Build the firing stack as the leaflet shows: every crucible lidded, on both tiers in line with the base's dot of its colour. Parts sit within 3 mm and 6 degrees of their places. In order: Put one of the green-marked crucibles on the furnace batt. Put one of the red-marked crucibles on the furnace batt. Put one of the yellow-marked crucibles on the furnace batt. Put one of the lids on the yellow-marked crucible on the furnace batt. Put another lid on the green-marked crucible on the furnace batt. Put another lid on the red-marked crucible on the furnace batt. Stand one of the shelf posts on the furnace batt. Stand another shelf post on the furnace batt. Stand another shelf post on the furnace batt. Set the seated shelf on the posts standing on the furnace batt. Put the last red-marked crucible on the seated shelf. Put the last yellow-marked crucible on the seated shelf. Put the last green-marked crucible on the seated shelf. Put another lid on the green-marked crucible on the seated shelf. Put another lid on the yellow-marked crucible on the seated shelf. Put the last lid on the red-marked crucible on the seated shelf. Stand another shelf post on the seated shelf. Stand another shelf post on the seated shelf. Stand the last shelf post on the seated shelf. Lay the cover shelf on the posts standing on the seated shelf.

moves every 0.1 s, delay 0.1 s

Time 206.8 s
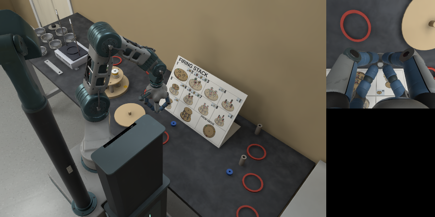C548 R488753482500600500500500600019t500482657i517500657m500520657r480500657e446637454

R461494540
R461493537
R461493536
R460493535
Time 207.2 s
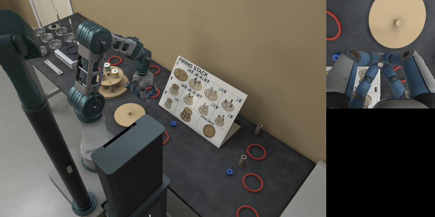C548 R471750499500600500500500600019t500482657i517500657m500520657r480500657e437637458

R459493535
R458494535
R456495535
R456494535
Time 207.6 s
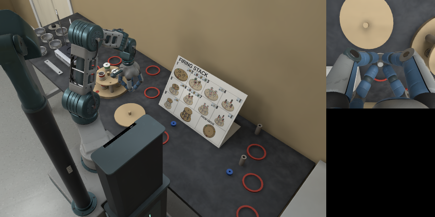C548 R456748512500600500500500600019t500482657i517500657m500520657r480500657e429638462

R456494535
R455493534
R453492533
R453491532
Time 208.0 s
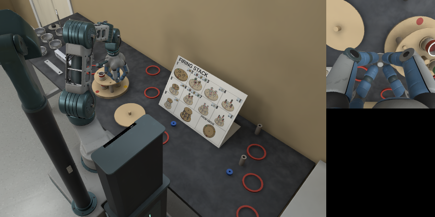C548 R434745529500600499500501600019t500482657i517500657m500520657r480500657e421641469

R455492532
R460497529
R465502524
R476507515
